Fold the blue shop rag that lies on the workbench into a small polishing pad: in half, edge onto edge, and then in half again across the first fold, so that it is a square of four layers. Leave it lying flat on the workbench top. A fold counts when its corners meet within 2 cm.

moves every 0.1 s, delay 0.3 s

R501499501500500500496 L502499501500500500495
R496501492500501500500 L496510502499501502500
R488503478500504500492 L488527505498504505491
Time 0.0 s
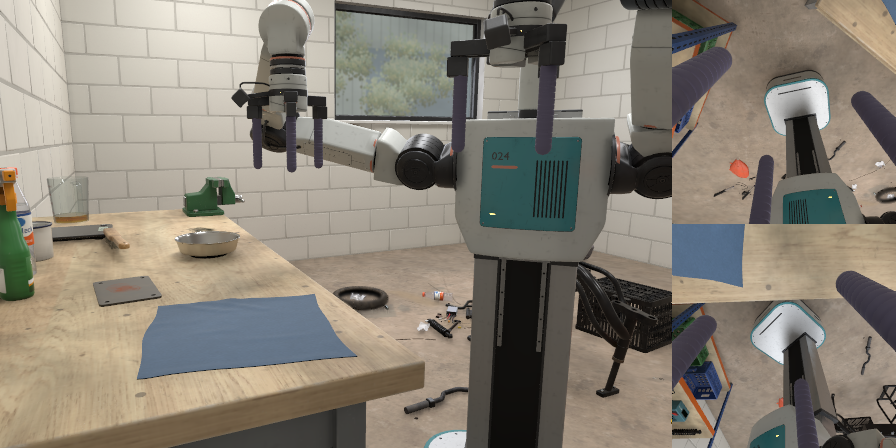C510 R477511485500600500407500537116e462489573 L552501409500600500407500537116e631431469

R483506469500505500500 L483538507497505506500
R482508467500505501487 L480539507497505506495
R482509469499505501500 L479535509497506507500
R483509470498505501492 L478532510496506507496
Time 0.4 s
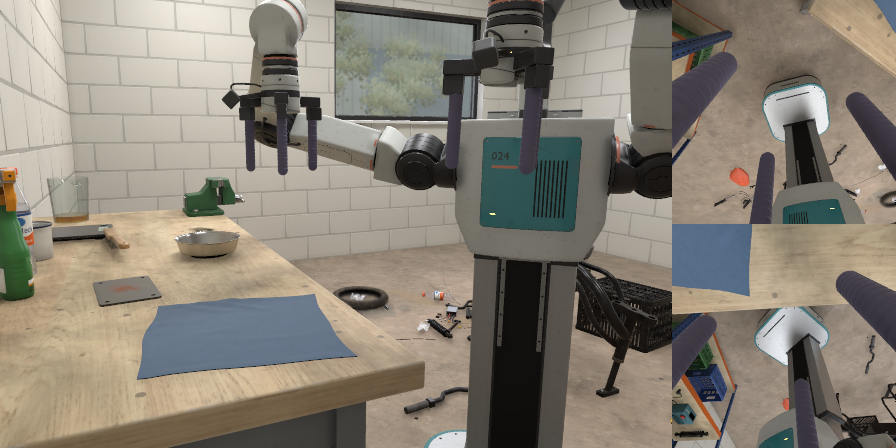C510 R473512479500600500409500541116e462486570 L548509410496600498409497541107e631431469

R483510470499505501500e499497475 L477528510496505507500
R483511470499505501496 L475525511497505507495
R483512470499505500500 L474523511497506508500
R484512471499505501495 L474520510497506507495
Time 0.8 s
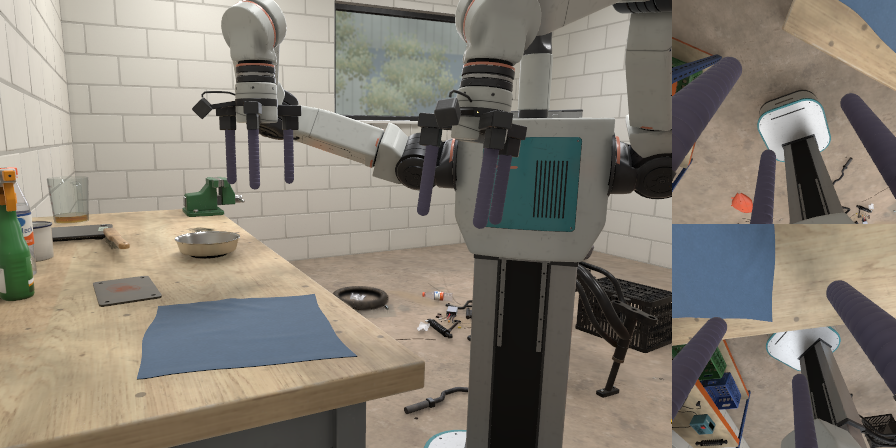C510 R465517465500600501412500548099e462481560 L538525414486599494413491549098e628433469

R485513472498505501500 L473514511497505507500
R484513471498506501495e501503473 L470511513496505508495
R483514470499506501500 L466508515496506508500
R482517468499506501500 L460505517497506507500e482514496
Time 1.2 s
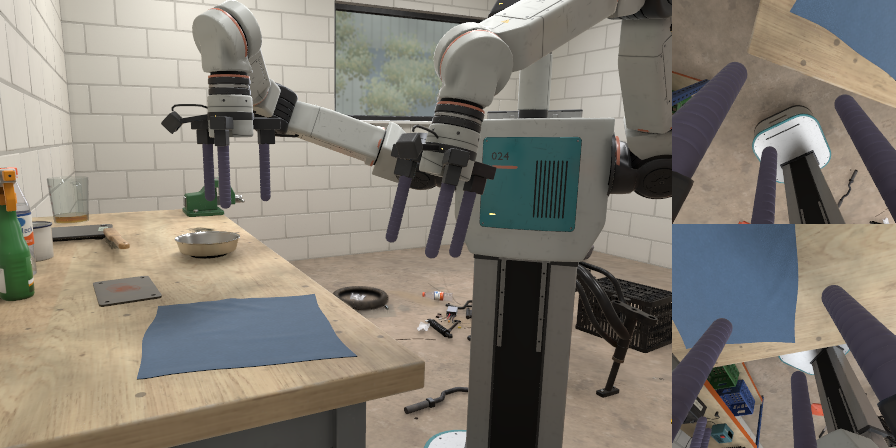C510 R457523451500600501416499554090e462479548 L526535418476597492419485556088e623436468

R487513476499505501500 L469503513498504505500e488514490
R495505490 L487500506e499510484
Le506507481
R503496501 Le507508481
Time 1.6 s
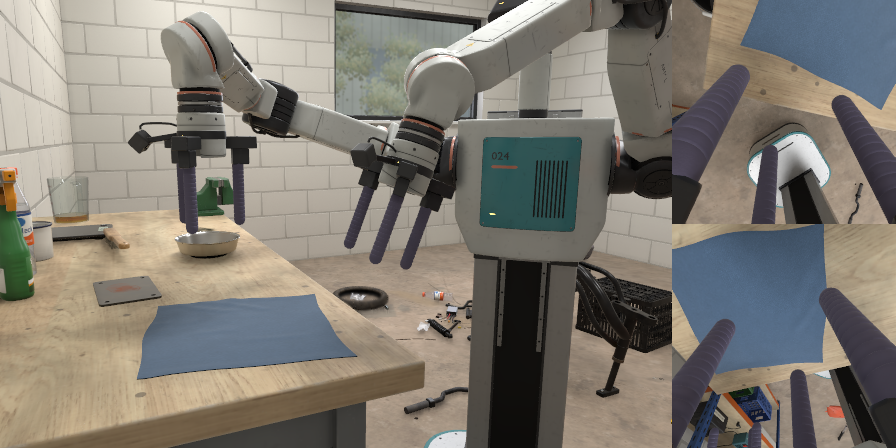C510 R449530438500600501421499562085e464480535 L510539425466593490426480564083e616439468

Le506510481
L501500500e505511482
Le505511482
Le506511481
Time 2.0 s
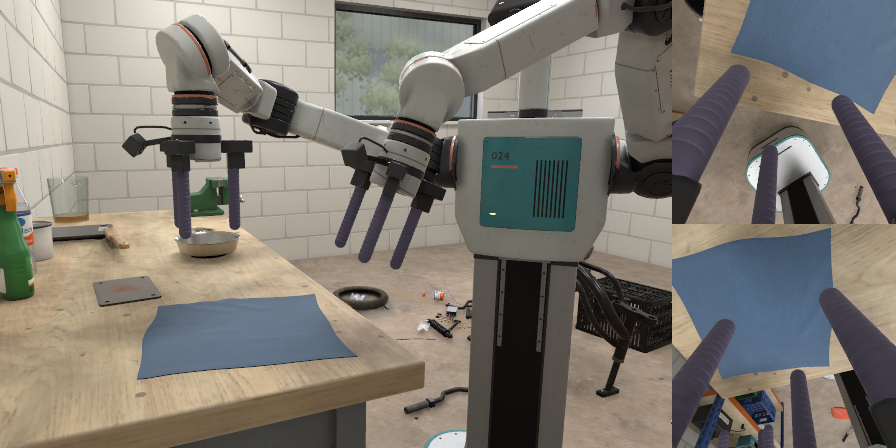C510 R448531437499600500422499562085e464480533 L508539426464593489426479564083e618442461

Le505512481
R501499500500500500495 L501499501500500501496e504513483
R495506490500503500500 L485500507499502503500e492515490
R487515476500505500490 L465502515497505505492e478519496
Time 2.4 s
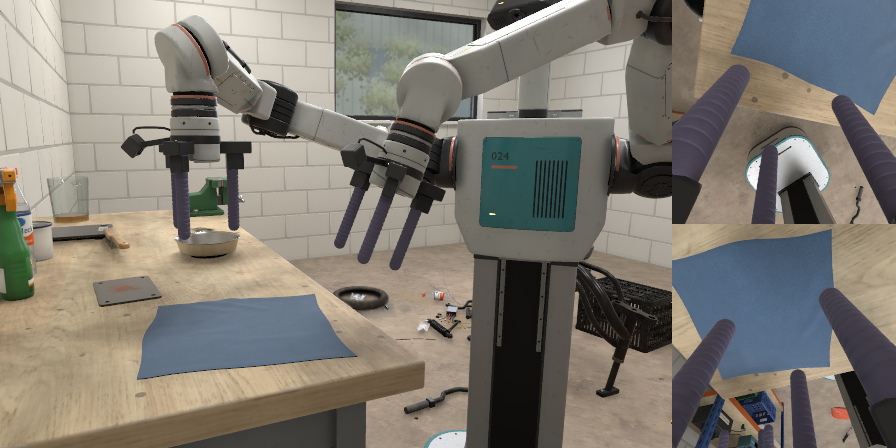C510 R448531436499600500422499562085e464480533 L508539425464593489426479564083e622446454

R483522473500506500500 L458504517496506506500e473519501
R485524476499507501495 L462505515497505507496e476516503
R491522483499506501500 L474505512497505507500e484512502
R497521491499505501500 L486506508497505507500e491509499
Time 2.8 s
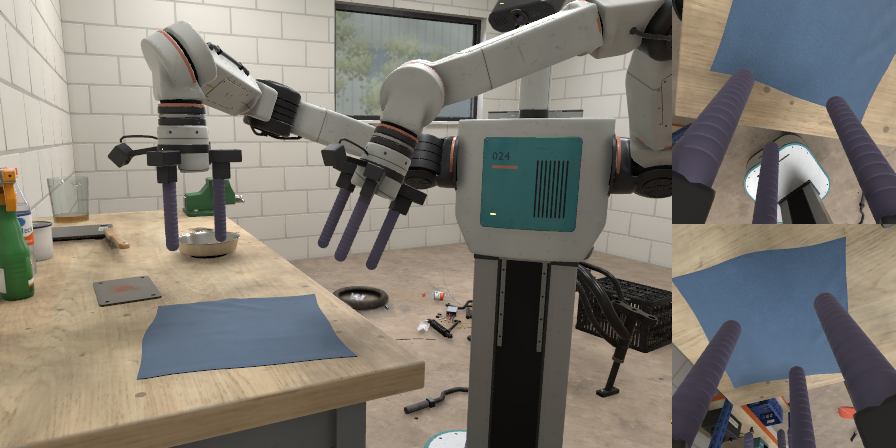C510 R444536429500600500425500566075e465481527 L498540429459591489431477568074e619451450

R499524496499503501500 L494514504e493509497
R500525499 L499523502499501502500e491512496
R500518501 L500519501e493510497
hold
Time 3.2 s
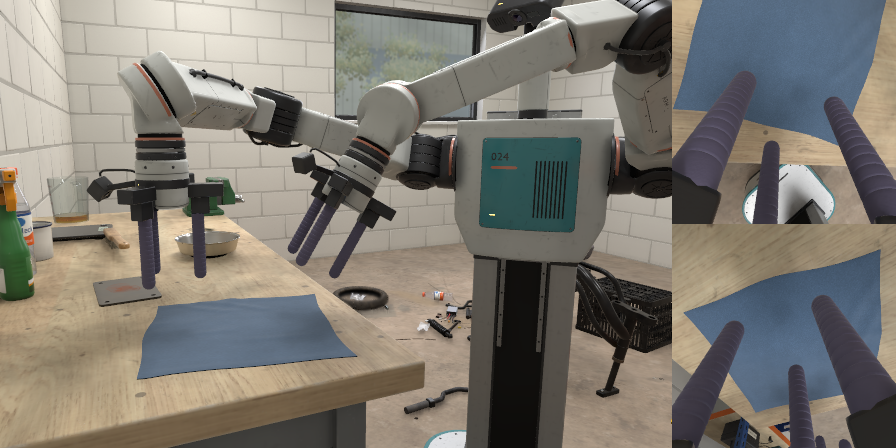C510 R440548423500600500431500573070e467486518 L487545434450586488438474574070e611456451

R502498501
L503498501
hold
hold
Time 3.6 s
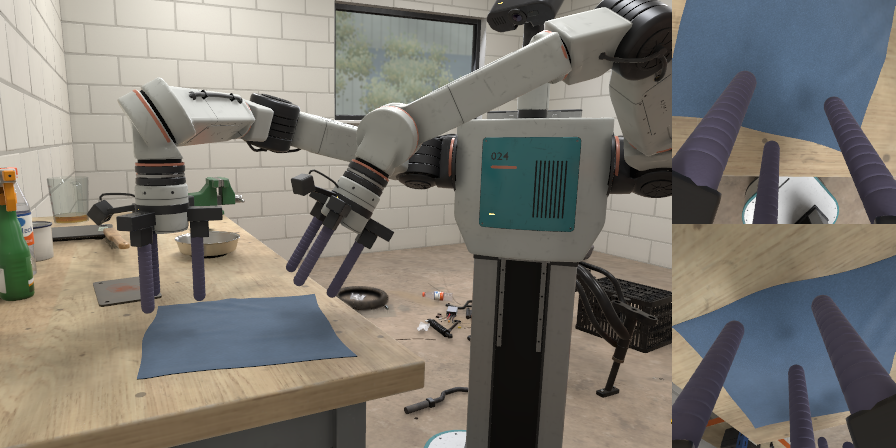C510 R439553423499600500431500573070e466488518 L486550434450586488438474575070e610458450

hold
R502497501 L502498501
R503497501
hold
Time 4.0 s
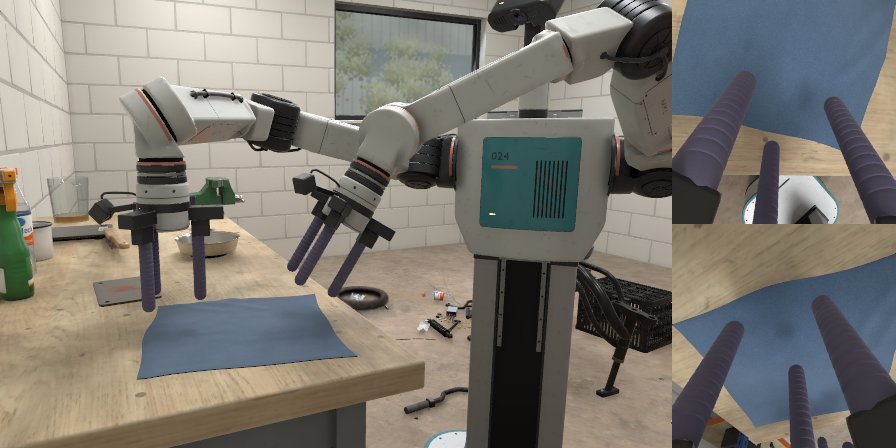C510 R439553423499600500431500573070e466488518 L487550434450586488438474574070e610458450

hold
hold
R500509500 L500509501
R500518500 L499518501
R499522500 L498523500
